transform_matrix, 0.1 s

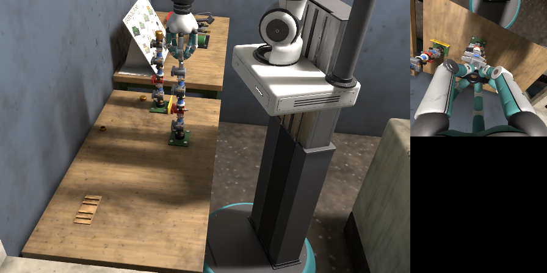R 319 -188 374, 0 0 -100, 81 59 0, 31, tips 0 -26 146, 13 -5 146, 17 23 146, -9 12 147, -26 -9 146. Base. Camera 618 1004 937, -26 -76 -60, -96 28 6
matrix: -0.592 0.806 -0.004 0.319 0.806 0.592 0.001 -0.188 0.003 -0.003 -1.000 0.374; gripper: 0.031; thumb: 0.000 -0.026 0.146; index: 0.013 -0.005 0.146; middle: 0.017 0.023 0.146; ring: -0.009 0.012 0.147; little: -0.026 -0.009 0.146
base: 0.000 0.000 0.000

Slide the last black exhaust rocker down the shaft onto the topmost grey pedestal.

matrix: -0.620 0.785 0.002 0.319 0.785 0.620 -0.005 -0.187 -0.005 -0.002 -1.000 0.374; gripper: 0.015; thumb: 0.000 -0.019 0.143; index: 0.005 -0.001 0.142; middle: 0.011 0.017 0.143; ring: -0.003 0.005 0.142; little: -0.017 -0.007 0.142
